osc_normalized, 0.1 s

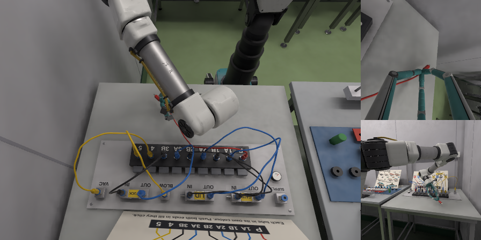R 402 -439 50, -48 -51 -72, -88 33 35, 0, tips 0 -3 200, 3 5 200, -5 5 200. Base. Camera 762 -381 654, -43 0 -90, 3 100 -1

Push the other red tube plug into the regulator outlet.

[-0.001, 0.016, 0.017, 0.002, -0.013, -0.007, 0.93, 0.000, 0.000, 0.000, 0.000, 0.000, 0.000, 0.000, 0.000, 0.000, 0.000, 0.000, 0.000]
